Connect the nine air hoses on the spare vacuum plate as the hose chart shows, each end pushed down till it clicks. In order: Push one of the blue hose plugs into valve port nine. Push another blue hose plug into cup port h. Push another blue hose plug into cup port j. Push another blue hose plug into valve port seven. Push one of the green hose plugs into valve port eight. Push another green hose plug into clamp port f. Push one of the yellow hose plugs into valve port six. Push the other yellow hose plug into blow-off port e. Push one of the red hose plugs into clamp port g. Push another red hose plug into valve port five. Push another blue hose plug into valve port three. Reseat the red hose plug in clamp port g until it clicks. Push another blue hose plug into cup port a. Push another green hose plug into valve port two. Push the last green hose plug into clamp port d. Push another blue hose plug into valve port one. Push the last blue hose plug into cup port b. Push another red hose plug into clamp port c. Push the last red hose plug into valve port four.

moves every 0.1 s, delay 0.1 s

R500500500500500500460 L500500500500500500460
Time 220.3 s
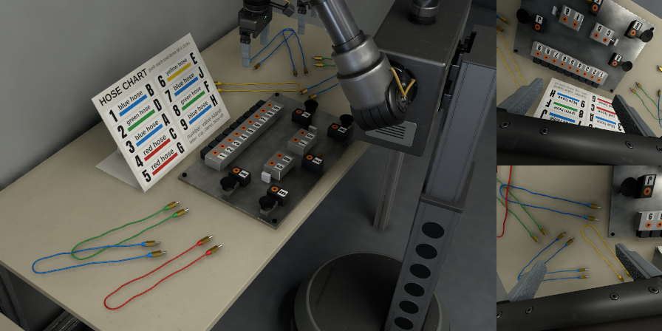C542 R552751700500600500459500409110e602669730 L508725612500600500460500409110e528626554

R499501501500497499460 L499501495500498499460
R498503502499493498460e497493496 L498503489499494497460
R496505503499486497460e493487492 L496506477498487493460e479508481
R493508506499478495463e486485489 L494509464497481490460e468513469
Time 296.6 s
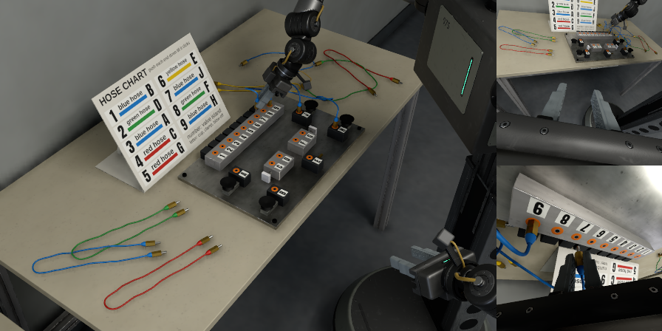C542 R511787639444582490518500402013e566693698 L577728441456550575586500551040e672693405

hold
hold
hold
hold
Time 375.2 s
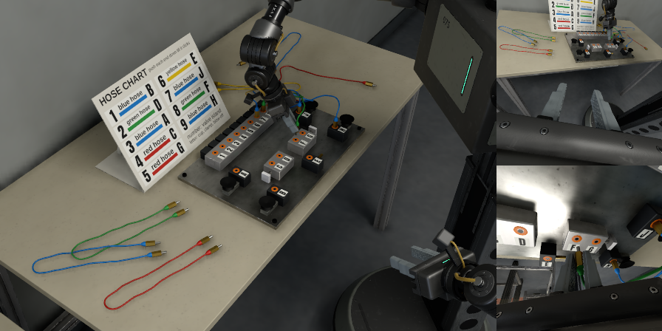C542 R539787610550587496508500600013e534689653 L577728441456550575586500551040e672693405

R500505500
R500506500
R500506500
R500506500
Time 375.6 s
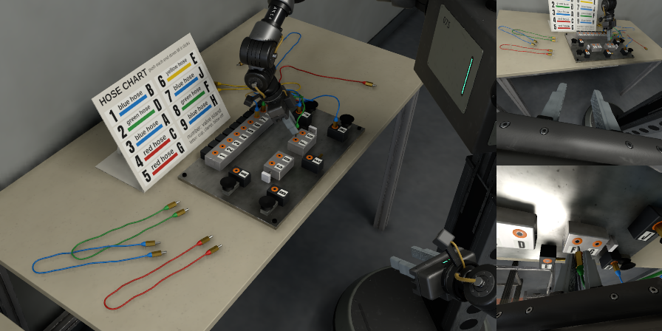C542 R539789610550586496508500600013e534690653 L577728441456550575586500551040e672693405

R500506501
R500506501
R501506500
R501506500
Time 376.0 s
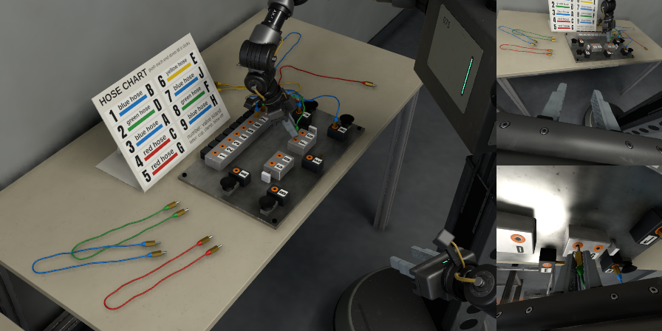C542 R539791610550586496508500600013e534692652 L577728441456550575586500551040e672693405

R500505500
R500506500
R500507500
R500508500
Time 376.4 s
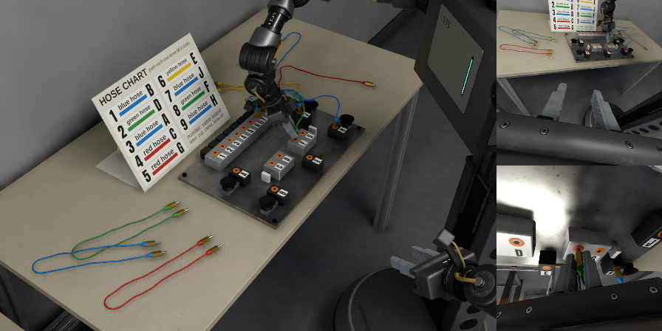C542 R539793610550586496508500600013e534693651 L577728441456550575586500551040e672693405

R500508500
R500509500
R500510500
R500512500
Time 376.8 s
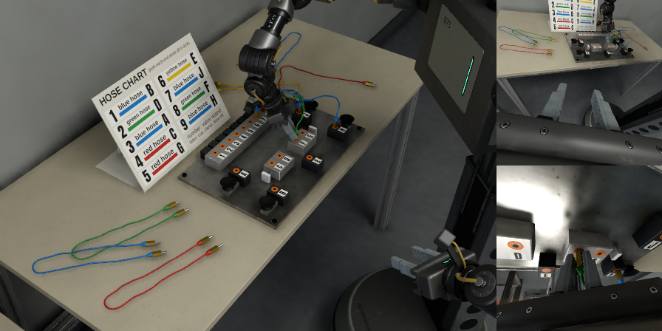C542 R539794610551586496508499600013e534694650 L578728441456550575586500551040e672693405

R500511500
hold
hold
hold
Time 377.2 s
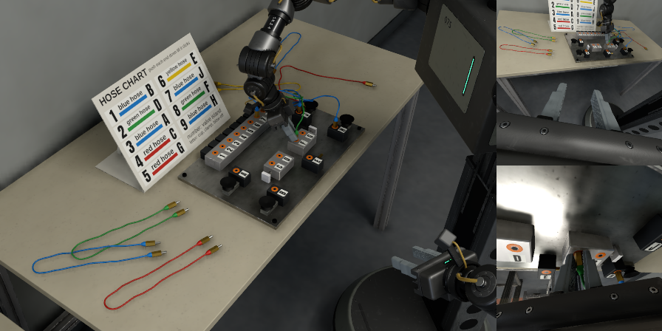C542 R539795610551586496508500600013e534695650 L578728441456550575586500551040e672693405

hold
R500507501
R500504501
R500501500
R500499500
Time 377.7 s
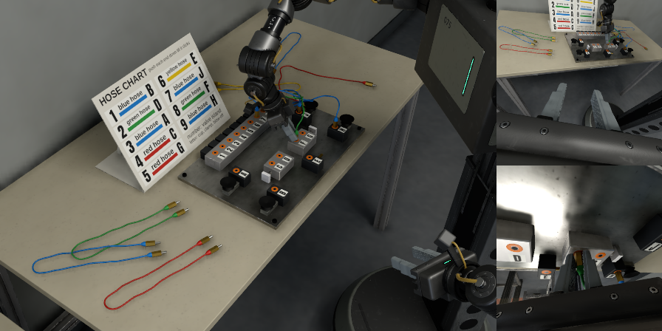C542 R539795610551586496508500600013e534695650 L578728440456550575586500551040e672693405

R500498500
hold
hold
R500500500
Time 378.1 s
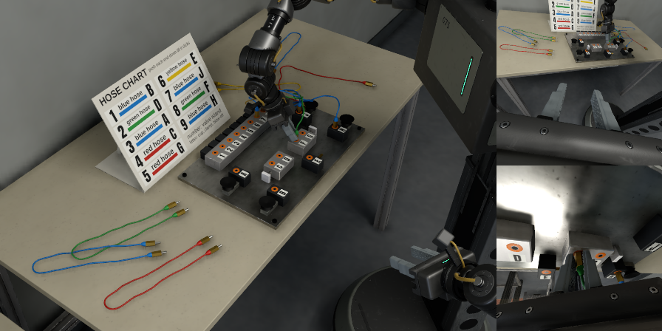C542 R539795610550587496508500600013e534695651 L577728441456550575586500551040e672693405

hold
hold
hold
R500500500500500500510
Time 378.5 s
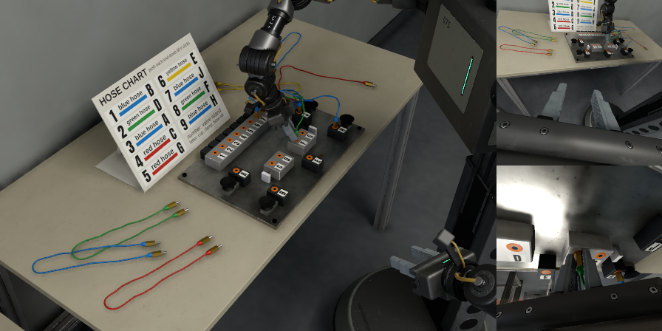C542 R539795610550587496508500600013e534695651 L577728441456550575586500551040e672693405

R501500500500500500509
hold
R500500500
R499498500
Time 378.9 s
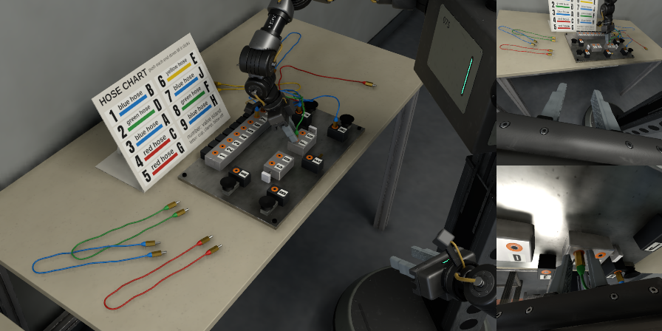C542 R540795610550587496508500600023e534695651 L577728441456550575586500551040e672693405

R496492501
R492484501
R489474502
R487465501
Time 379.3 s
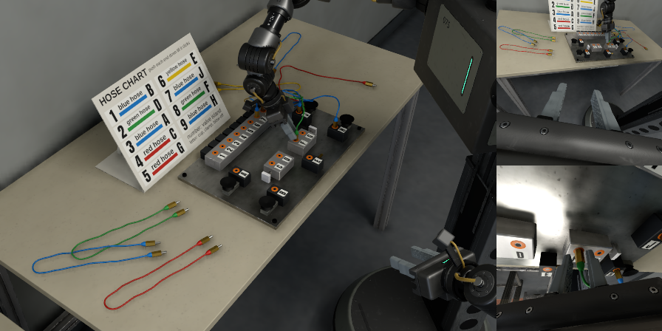C542 R538792610550587496508500600022e534693651 L577728441456550575586500551040e672693405

R489457501
R492455501
R496456501
R499462500e502469504
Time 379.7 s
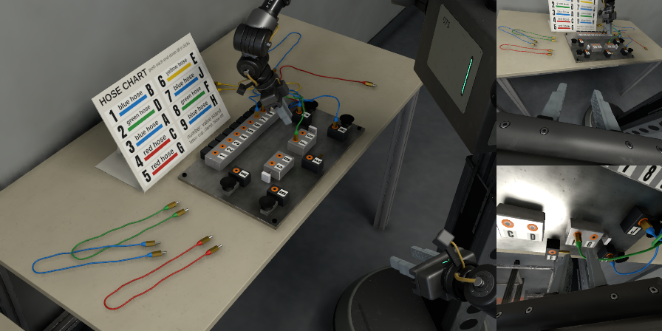C542 R534777611550587496508500600022e534682653 L577728441456550575586500551040e672693405

R501472500e502472501
R501482500e502480501
R500492500
hold
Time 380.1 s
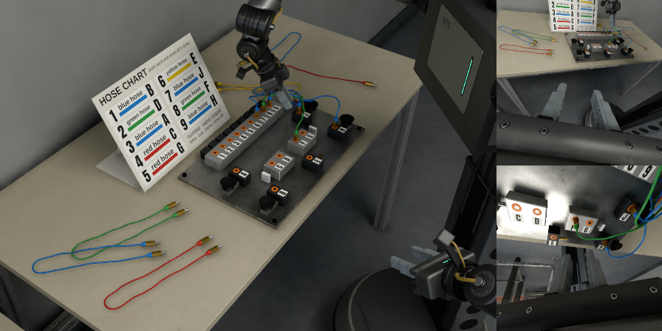C542 R534765611550587496508500600022e535672654 L577728441456550575586500551040e672693405

hold
hold
R495500507500503501497
R489500515500508503500
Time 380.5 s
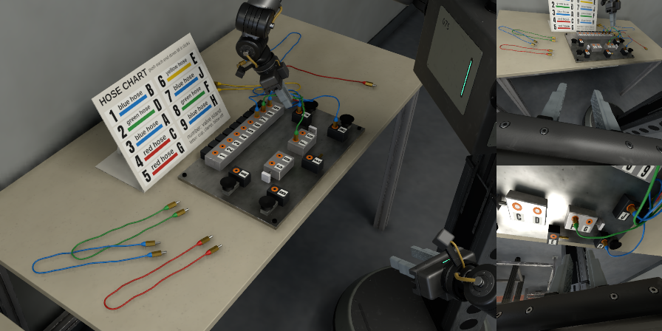C542 R533764611550587496508500600022e535672654 L577728441456550575586500551040e672694405

R479500528501515505500
R471501540501521506500
R467501552502525507500
R467502558503527508500
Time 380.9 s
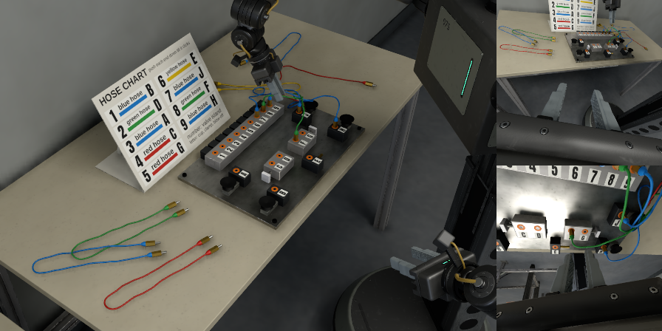C542 R528764618545589490522500598019e539672663 L577728440456550575586500551040e672694405

R471501562504528508500e524499540
R476501564505528508500
R483500567506528508500
R490501569507529507500
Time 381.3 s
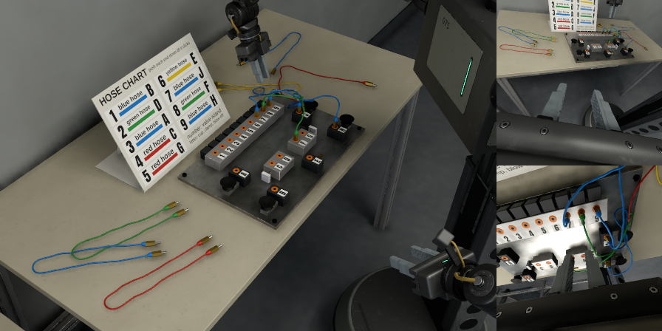C542 R514765644528594479560500580019e548672679 L577728441456550575586500551040e672693405

R498501568507529506500
R505501568508530505500
R513501564509530504500
R519504559509530504500e540504531
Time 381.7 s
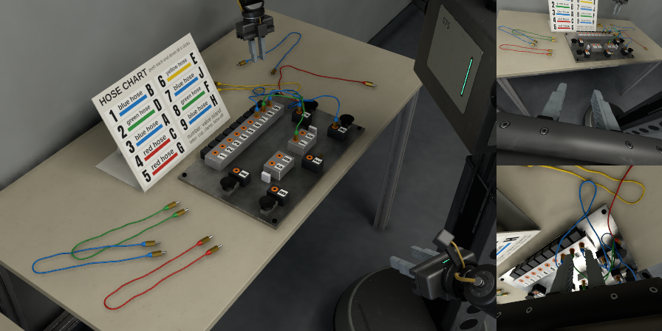C542 R513765671511597480587500550019e561674694 L577728441456550575586500551040e672693405

R523513552509529503500
R525525544509526502500
R524540535508523501500
R522551529507520500500
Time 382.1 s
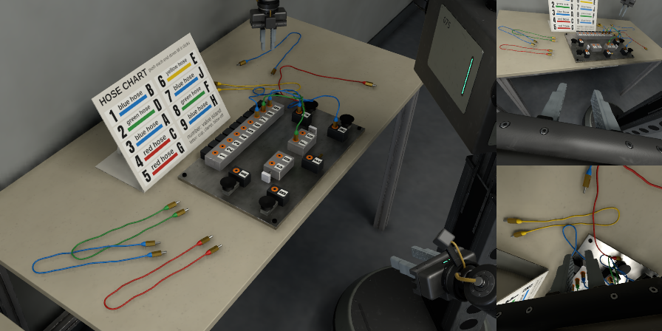C542 R521770693501599490599500513019e576677705 L578728441456550575586500551040e672693405

R520555524506518500500
R518552520505516500500e504522501
R515540514504512500500e503519500
R510526509502508500500e501515500
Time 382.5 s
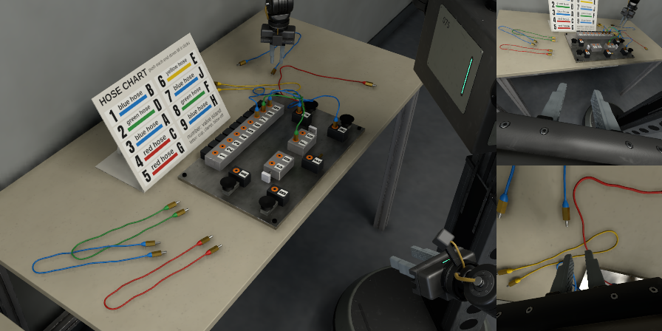C542 R529791703500600498599500487019e579686707 L577728441456550575586500551040e672693405

R505513504501504500500e500505499
Re500503500
hold
hold
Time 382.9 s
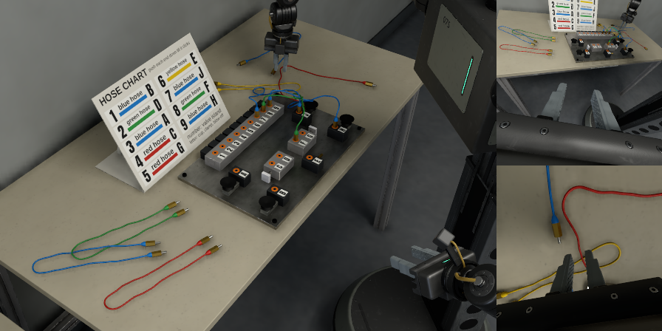C542 R532798705500600500598500479019e579689707 L577728441456550575586500551040e672693405

hold
R500504500
R501508500
R501514501
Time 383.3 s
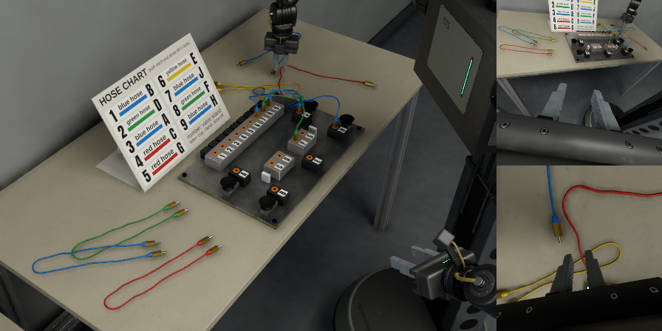C542 R532798705500600500598500480019e579690707 L577728441456550575586500551040e672693405

R500517501
R501517501
R501513501
hold
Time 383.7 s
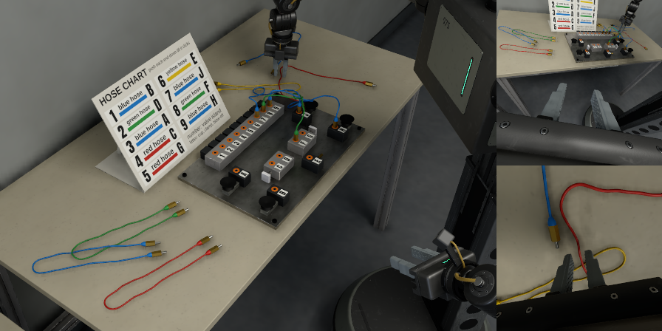C542 R532804705500600500598500480019e577692706 L577728441456550575586500551040e672693405

hold
hold
R500500500
R500503500
R500505500
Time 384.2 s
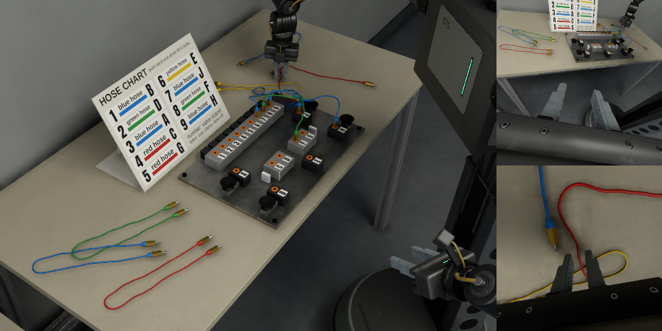C542 R532806706500600500598500480019e577693705 L577728441456550575586500551040e672693405

R499506500
R500506500
R500506500
R500505500
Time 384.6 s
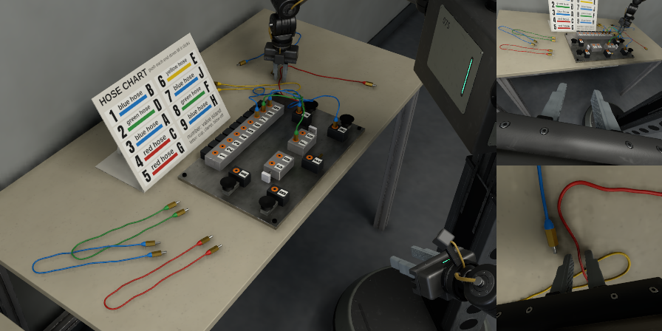C542 R532808706500600500598500480019e576694705 L577728441456550575586500551040e672693405

R500503500500500501500
hold
R500500500500500500500
hold
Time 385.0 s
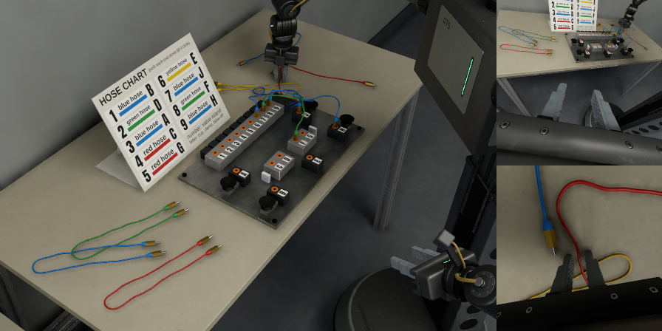C542 R532809706499600500598501480019e576695705 L577728441456550575586500551040e672693405

hold
hold
hold
hold
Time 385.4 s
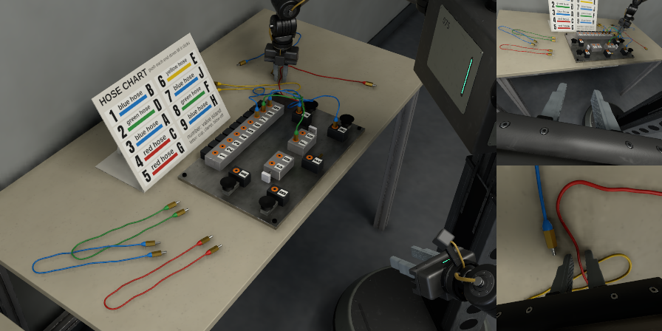C542 R532809706500600500598500480019e576695705 L577728441456550575586500551040e672693405

R500500500500500500481
hold
hold
hold
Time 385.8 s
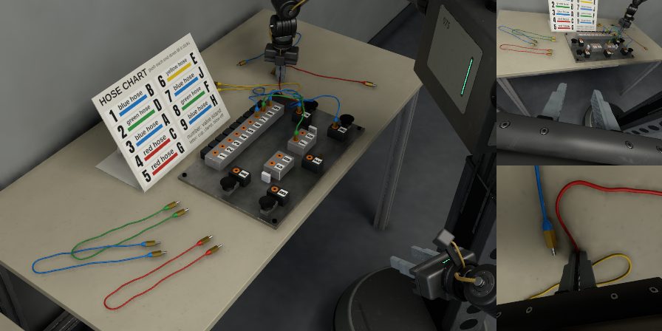C542 R532809706500600500598500480003e576695705 L577728441456550575586500551040e672693405

hold
hold
hold
R500499501
R500497502
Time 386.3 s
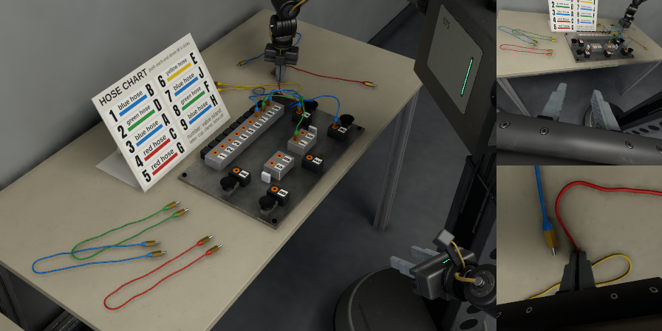C542 R532809706500600500598500480003e576695705 L577728441456550575586500551040e672693405

R501495503
R501495503
R501495504
R501495504
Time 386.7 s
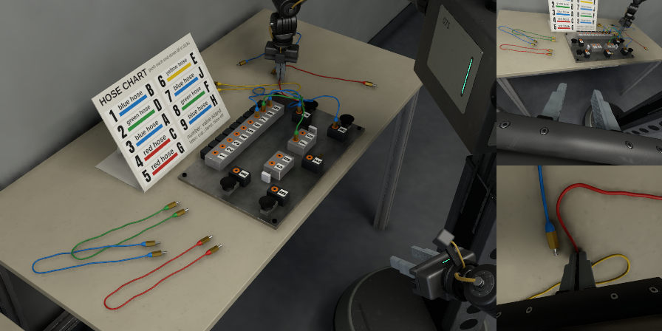C542 R532807707500600500598500480003e577694705 L577728441456550575586500551040e672693405

R501495504
R501496504
R501496505
R502496505
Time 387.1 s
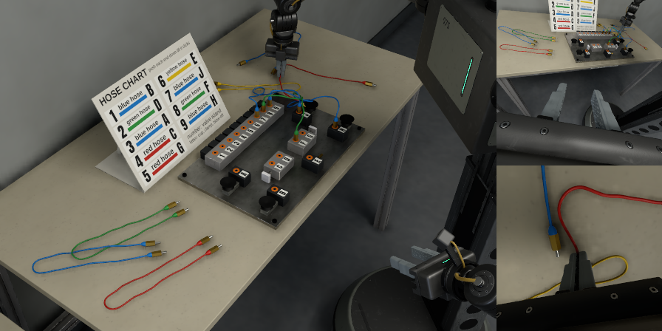C542 R533806708500600500598500480002e578693706 L577728441456550575586500551040e672693405

R502496505
R502496505
R501496505
R501496504
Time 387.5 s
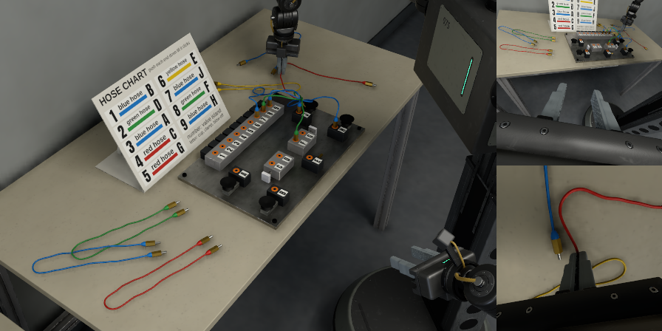C542 R533804710500600500598500480002e579692707 L577728441456550575586500551040e672693405

R501496504
R501496505
R501496505
R502496505
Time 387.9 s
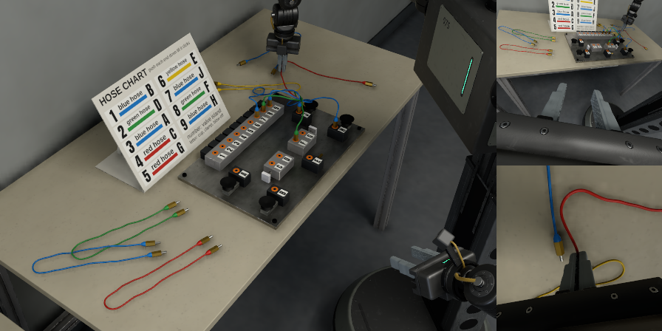C542 R534802712500600500598500480002e580692707 L577728441456550575586500551040e672693405

R502496505
R502496505
R501497505
R502497506
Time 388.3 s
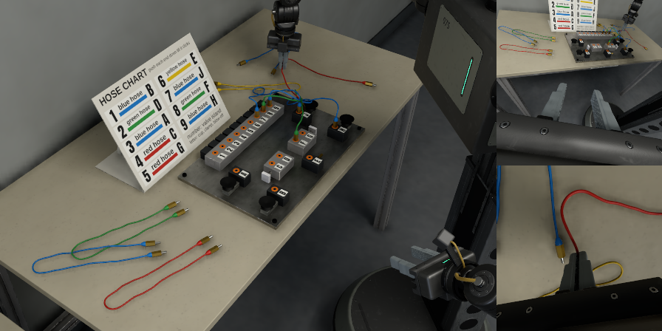C542 R534801714500600500598500480002e581691708 L577728441456550575586500551040e672693405

R502498506
R503498506500501500500
R502498505
R503498505
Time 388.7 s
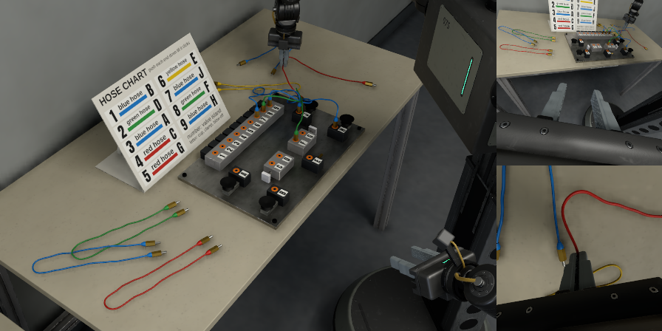C542 R535800716500600500598500479002e582691709 L577728441456550575586500551040e672693405

R502498505
R503498506
R503498506
R503498506500501500500
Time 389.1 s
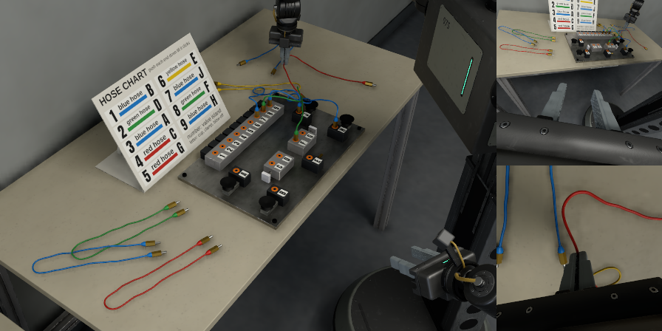C542 R536799718500600500598500479002e583690709 L577728441456550575586500551040e672693405

R502498506
R502498506
R502498506
R502498505
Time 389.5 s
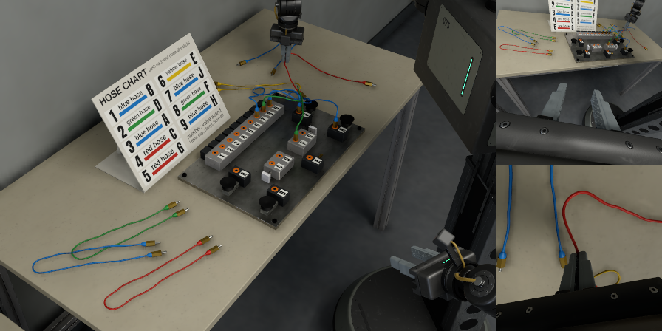C542 R537798721500600500598500478002e585690710 L577728441456550575586500551040e672693405

R502498505
R503498505500501500500
R503499506
R503499506
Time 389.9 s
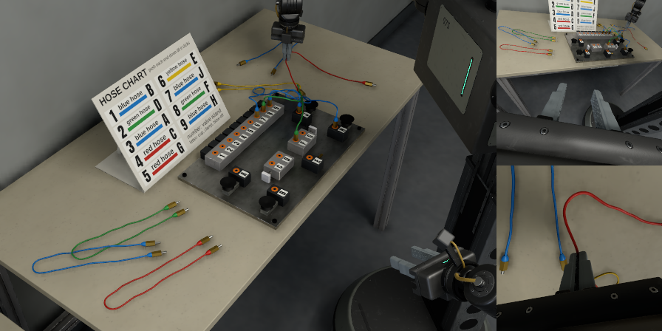C542 R538798722500600500597500478002e585690710 L577728441456550575586500551040e672693405

R504500506500501500500
R504500506
R504500505500501500500
R504499505
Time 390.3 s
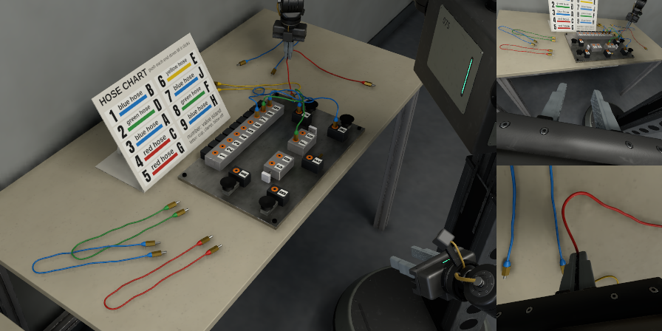C542 R539798725500600500597500476002e587690711 L577728441456550575586500551040e672693405

R504499505500501500500
R503499505
R503500505
R503500505500501500500
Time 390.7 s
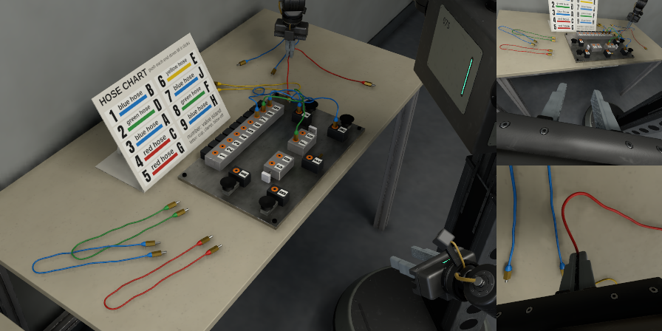C542 R541797727500600500597500475002e588690711 L577728441456550575586500551040e672693405

R504500506
R504499505
R504499505500501500500
R504499505
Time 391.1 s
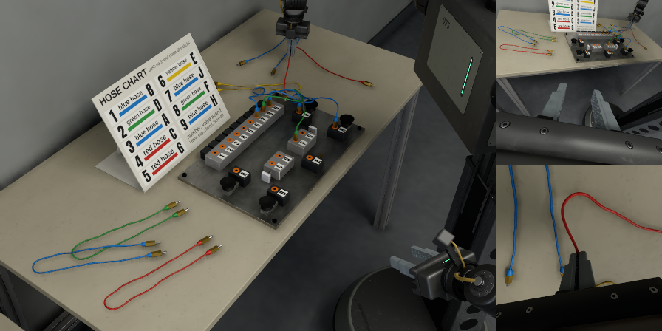C542 R542797729500600500597500474002e589690712 L577728441456550575586500551040e672693405

R504500505500501500500
R504500505
R503500505500501500500
R503500506
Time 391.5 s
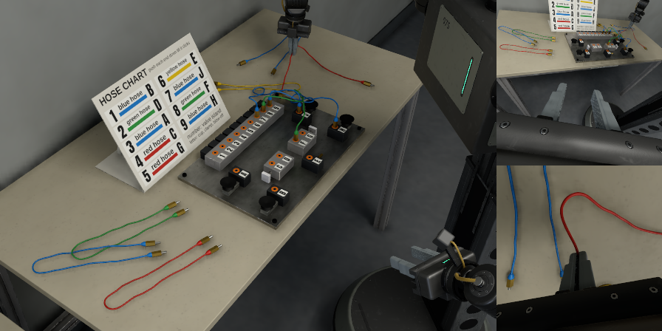C542 R544797731500600500596500473002e590690712 L577728441456550575586500551040e672693405

R504500505501501500500
R504500505501501500500
R504500505500501500500
R504500505
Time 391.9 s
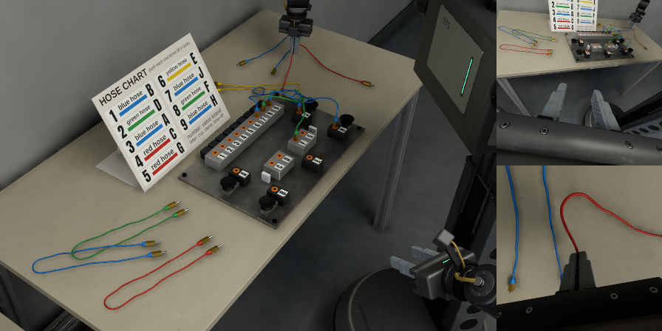C542 R545797733500600500596500472002e590690712 L577728441456550575586500551040e672693405

R504500505500501500500
R504500505
R504500505500501500500
R504500505500501500500
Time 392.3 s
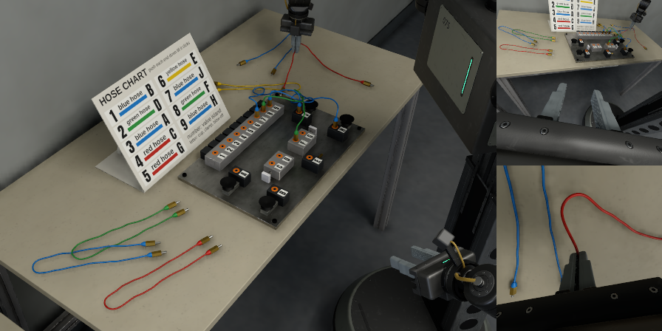C542 R547797735500600500596500471002e591690713 L577728441456550575586500551040e672693405

R504500505
R504500506500501500500
R504500506500501500500
R503500505500501500500
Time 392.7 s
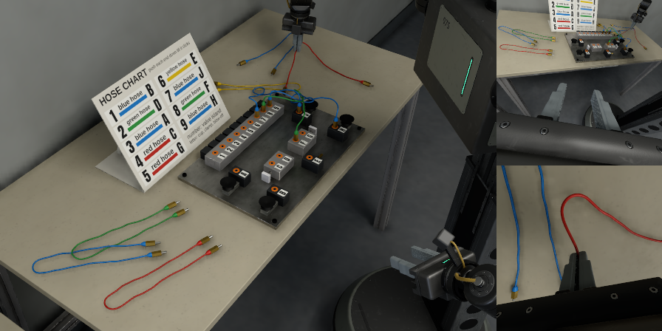C542 R548797737500600500595500470002e592690713 L577728441456550575586500551040e672693405

R503500505500501500500
R504500505500501500500
R504500505500501500500
R504500505500501500500
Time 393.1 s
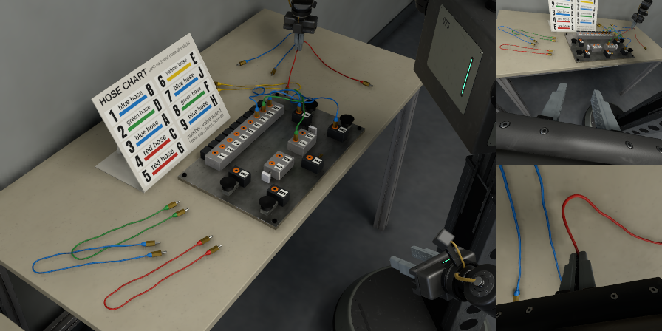C542 R550797739500600500595500468002e592690713 L577728441456550575586500551040e672693405

R504501505
R504501505
R504501505500501500500
R504501505
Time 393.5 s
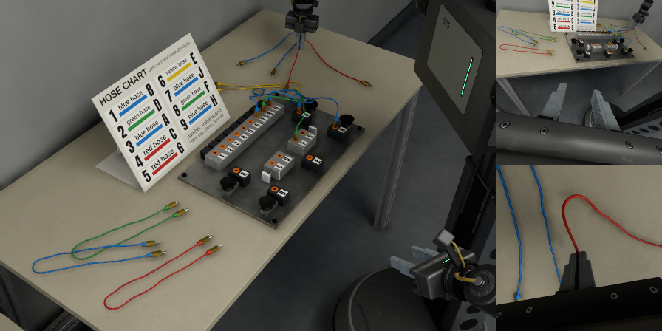C542 R551798741500600500595500467002e593690713 L577728441456550575586500551040e672693405

R504501505500501500500
R503501505
R503501505500501500500
R504501504
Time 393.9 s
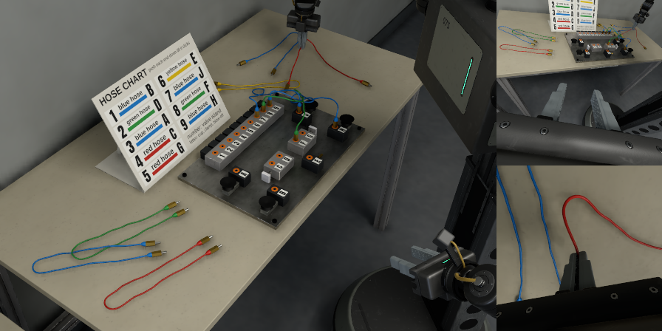C542 R552798743500600500594500466002e593690713 L577728441456550575586500551040e672693405

R504501504
R504501505500501500500
R504501505
R503501505
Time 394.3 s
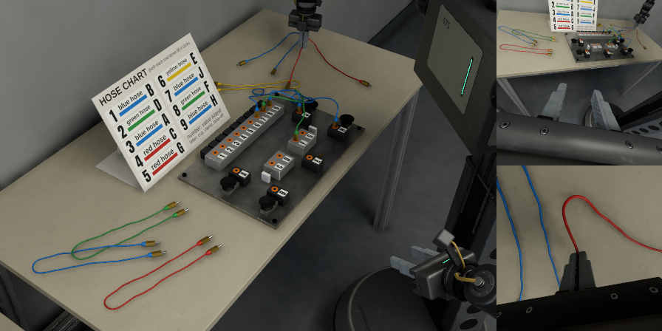C542 R554799745500600500594500465002e593691713 L577728441456550575586500551040e672693405

R503501505500501500500
R504501505
R504501505
R504501505501501500500
